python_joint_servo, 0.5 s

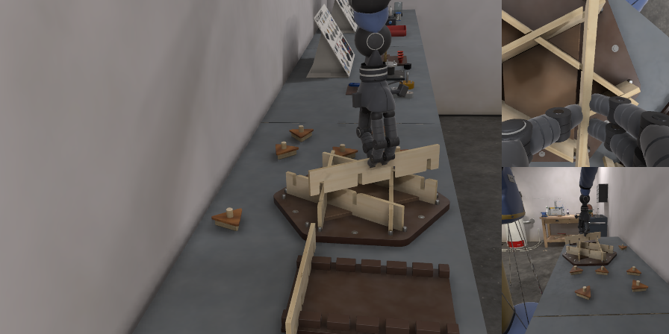R joints 95 26 -110 116 -68 -3 69, 619 -22 153, -2 8 -100, -33 94 8, 3, tips 0 -13 176, 15 12 177, -15 12 178. Torso joints 840. Camera 831 1172 669, 6 -91 -40, -100 -3 -7
arm.servo_j([1.659, 0.450, -1.927, 2.029, -1.179, -0.047, 1.212])
arm.gripper.move(0.003)
arm.move_thumb(0.000, -0.013, 0.176)
arm.move_index(0.015, 0.012, 0.177)
arm.move_middle(-0.015, 0.012, 0.178)
torso.move(0.840)

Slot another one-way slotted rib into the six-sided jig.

arm.servo_j([1.645, 0.451, -1.935, 2.022, -1.176, -0.063, 1.213])
arm.gripper.move(0.000)
arm.move_thumb(0.000, 0.009, 0.164)
arm.move_index(0.015, -0.005, 0.169)
arm.move_middle(-0.015, -0.007, 0.169)
